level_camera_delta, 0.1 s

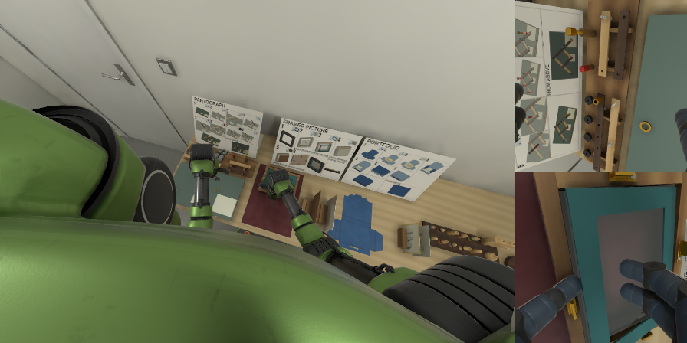R 99 954 303, 13 91 39, 29 -41 86, 33, tips 0 -26 145, 12 24 146, -12 24 146. L -183 807 376, 18 85 50, -28 53 -80, 126, tips 0 75 145, 12 -74 147, -12 -74 147. Base. Camera 1017, 0 92 39, 100 0 0

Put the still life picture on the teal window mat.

R497496494494500502499t500500500i500500500m500500500 L500500500500500500500 B500500500
